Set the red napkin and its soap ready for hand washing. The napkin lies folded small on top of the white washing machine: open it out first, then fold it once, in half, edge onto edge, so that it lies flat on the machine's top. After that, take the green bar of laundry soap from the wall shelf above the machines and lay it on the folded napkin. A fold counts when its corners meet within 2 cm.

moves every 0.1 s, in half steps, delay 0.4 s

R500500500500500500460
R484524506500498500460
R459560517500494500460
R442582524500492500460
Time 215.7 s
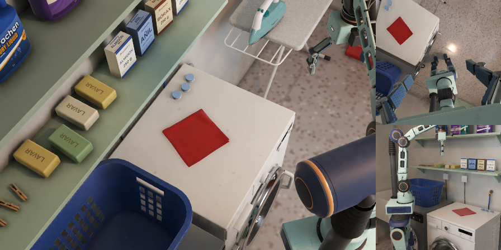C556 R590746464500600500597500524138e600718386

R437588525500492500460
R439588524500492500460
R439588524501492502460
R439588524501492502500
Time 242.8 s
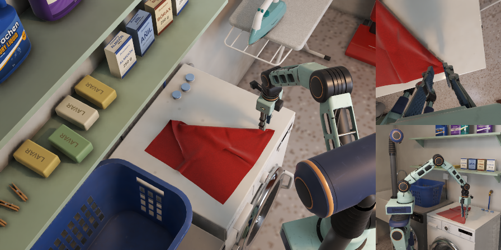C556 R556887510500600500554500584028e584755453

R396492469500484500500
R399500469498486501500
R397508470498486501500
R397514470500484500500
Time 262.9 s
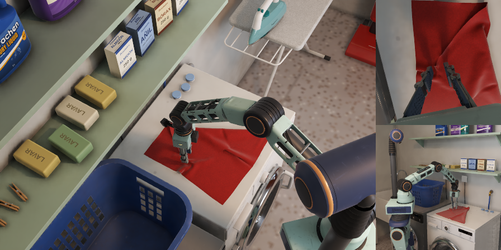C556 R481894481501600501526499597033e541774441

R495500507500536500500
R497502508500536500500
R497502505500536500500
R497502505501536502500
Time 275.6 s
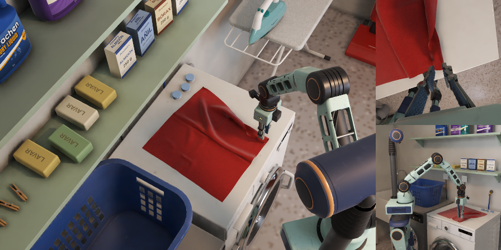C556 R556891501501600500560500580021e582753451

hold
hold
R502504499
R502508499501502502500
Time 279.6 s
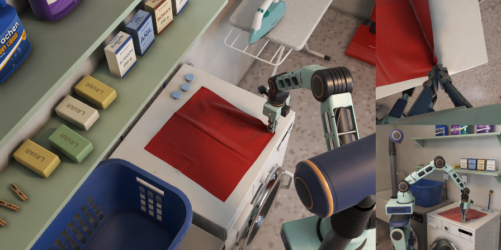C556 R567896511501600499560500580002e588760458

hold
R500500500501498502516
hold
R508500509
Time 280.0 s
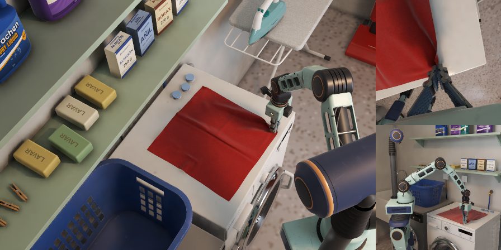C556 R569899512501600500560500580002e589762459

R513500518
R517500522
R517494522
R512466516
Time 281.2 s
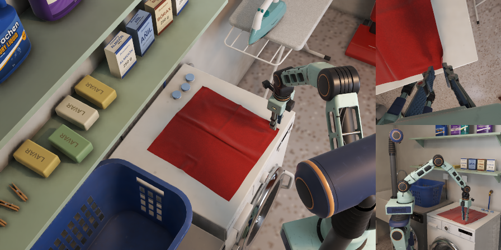C556 R568890510500600500560500580026e590755454

R442494418
R441494416
R442496415
R441496416
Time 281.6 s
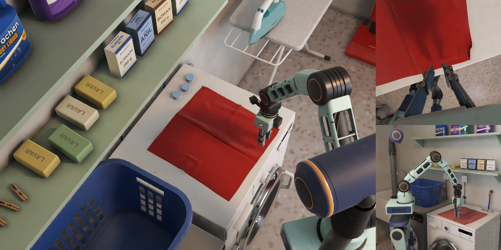C556 R555889492500600501560499580026e581747446

R439496415
R441496416
R443496417
R443504419
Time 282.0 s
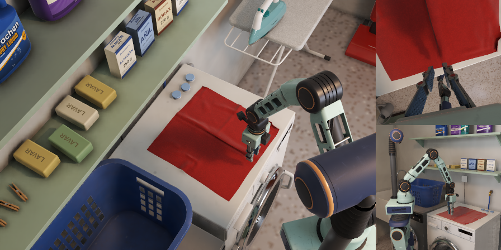C556 R542888474500600501560499580026e572742438

R446516422
R448530428
R456536440
R474526464
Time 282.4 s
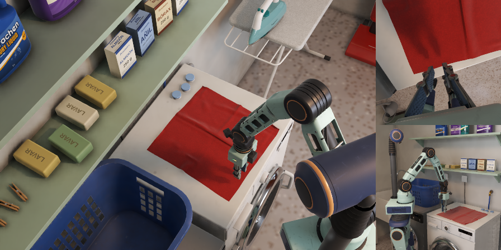C556 R529887456500600501560499580026e563740428

R492510488
hold
hold
hold
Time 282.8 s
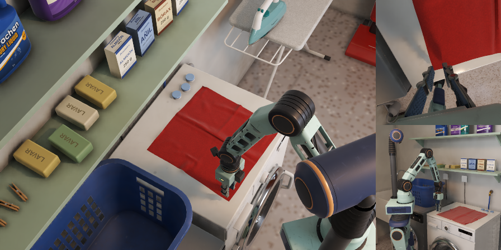C556 R519892441500600501560499580026e552742421

R501504502
R501510502
R501512502
R503510500
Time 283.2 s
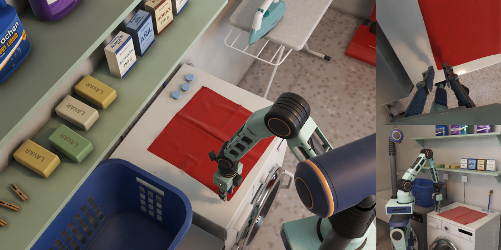C556 R518893439500600500560500580026e551743421

R504510502
R504512502499500498500
R501512502
R501510502
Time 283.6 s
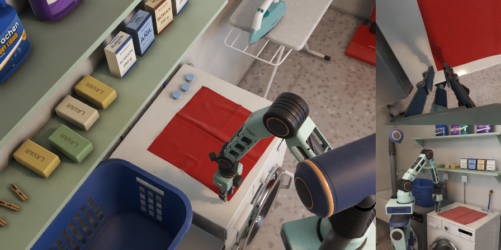C556 R518895439500600500560500580026e550744422

R501508502
R500508500
R500510500
R502510499
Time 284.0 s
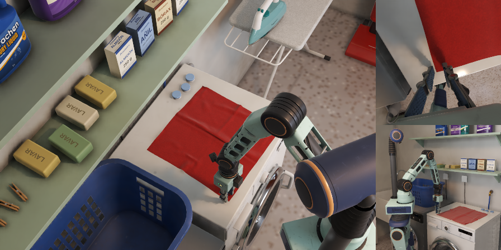C556 R519897440500600500560500580026e549746423

R500500500
hold
hold
hold
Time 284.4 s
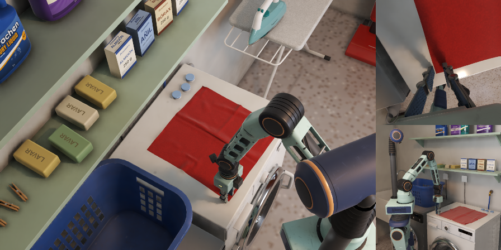C556 R519899440500600500560500580026e548747424

hold
hold
R502502499498500501474
R502504499
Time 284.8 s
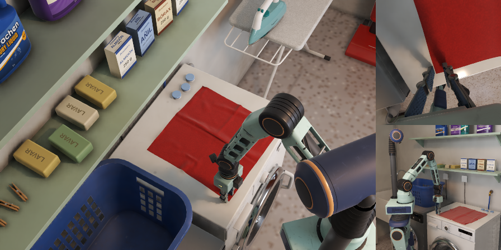C556 R519899440500600500560500580026e548747424

R502504499500500500500
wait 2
R503500500
R507480508
R512460516
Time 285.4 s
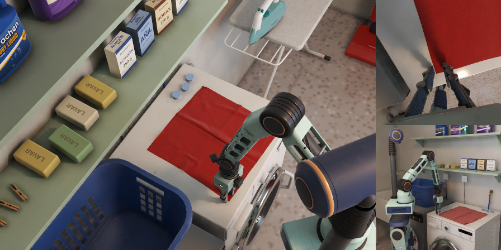C556 R519899440500600500560500580026e548747424

R509468513
hold
R500500500
R500500500
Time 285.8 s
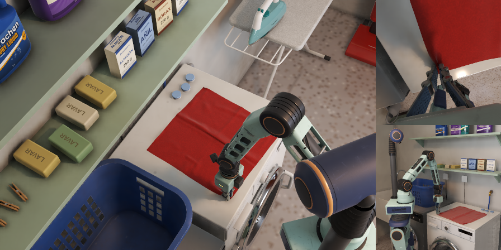C556 R520896441500600500560500580006e552744424

hold
R502494506
R515476524
R530458540
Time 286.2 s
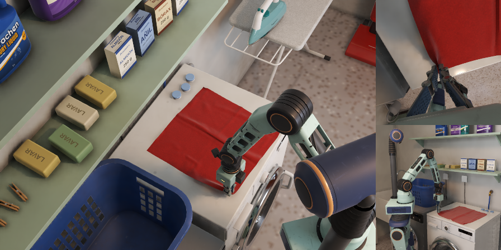C556 R521894442500600499560500580006e553743424

R539446554
R541442560
R542440561
R544444563
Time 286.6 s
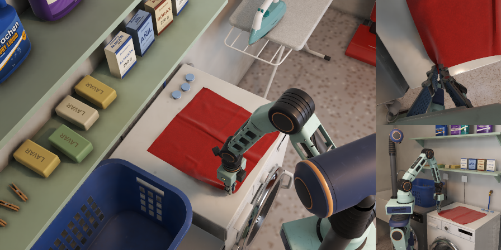C556 R523890445500600500560500580006e558740424

R546448566
R549452569
R550464570
R551480575
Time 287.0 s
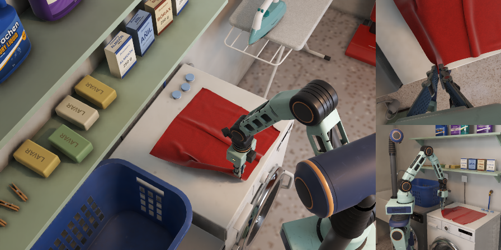C556 R531879456500600499560501580006e568735425

R553502576
R551524575
R549540571
R545550567503502500500
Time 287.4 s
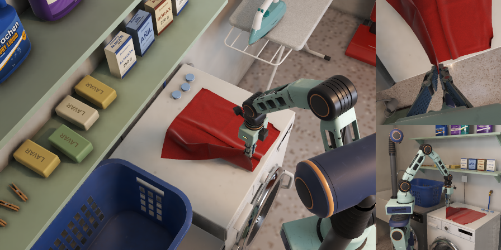C556 R541869471500600499560501580006e578732426

R544556563
R541560560
R541564560
R536556551
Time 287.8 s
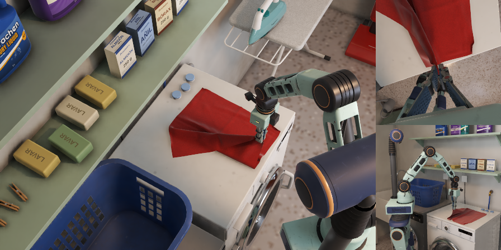C556 R552873487500600499560501580006e582738436

R521530527
hold
hold
R497500500
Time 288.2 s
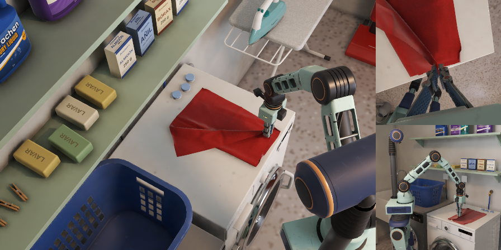C556 R561886500500600499560501580006e585749448

hold
R507502508
R521506524
R531514536
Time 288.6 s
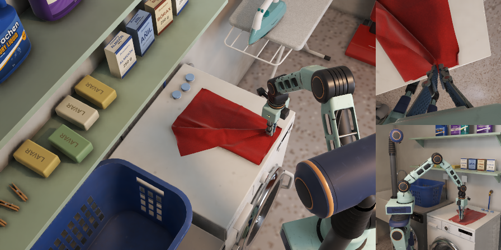C556 R564890504500600500560500580006e586752451

R530522538
R523530530
R518536524
R512532516503498500500
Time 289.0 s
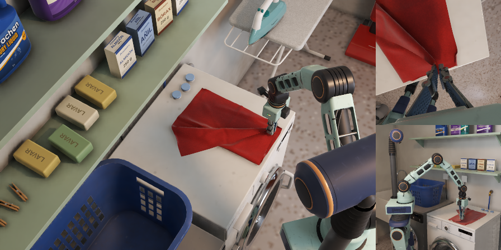C556 R566890506500600500560500580006e587753453

R507518508
hold
hold
hold
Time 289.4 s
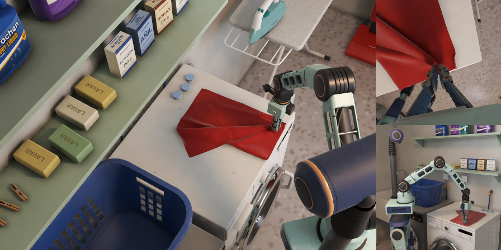C556 R572897513500600499560500580006e590761459

R492464488499494498500
R483428475499488498500
R477412467500486500500
R474418464498486501500
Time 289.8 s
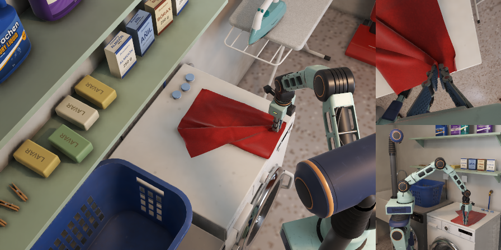C556 R572899514500600501559500580006e590761459

R473424460497492500500
R471426454
R471428454
R476428460
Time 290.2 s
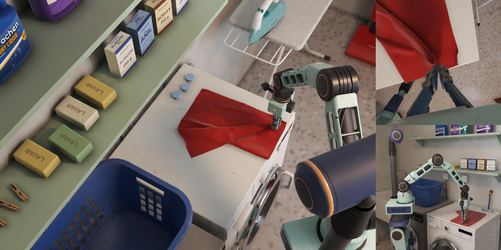C556 R569887509500600501554499584006e590752452

R486432478
R493440492
R500464500
hold
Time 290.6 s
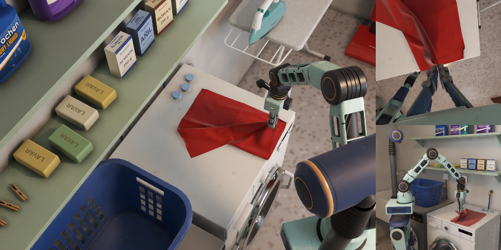C556 R563870500500600501551499586006e589740441

hold
hold
R500500500
R504506507
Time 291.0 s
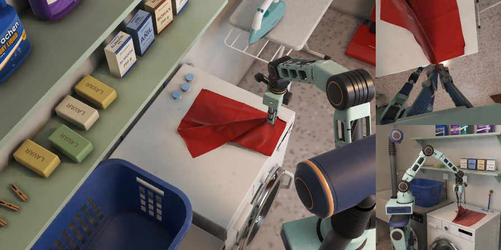C556 R561858497500600500551500586006e590734433

R519528528500498500500
R534548548500496500500
R540556555500496500500
R537556552501496502500
